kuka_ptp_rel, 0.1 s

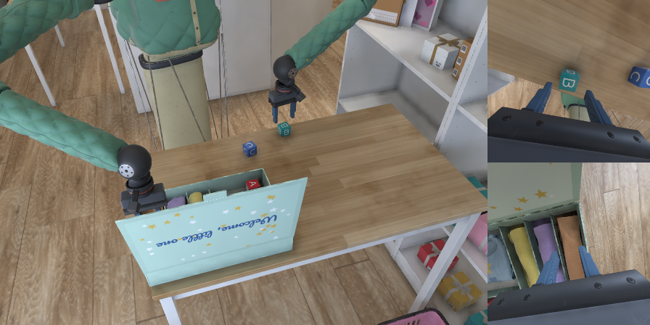R joints 85 54 -109 103 -111 62 66, 788 -329 127, 22 -3 -97, -15 -99 0, 38. L joints 85 61 -125 135 58 -65 81, 458 265 78, 0 0 -100, -2 -100 0, 62. Torso joints 835. Base. Camera 1492 -335 962, -67 28 -68, 42 91 -4

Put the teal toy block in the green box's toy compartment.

L: PTP_REL {A1 -1.20, A2 -0.62, A3 0.00, A4 -1.04, A5 -0.86, A6 0.67, A7 0.22}
L: GRIP(58.1)
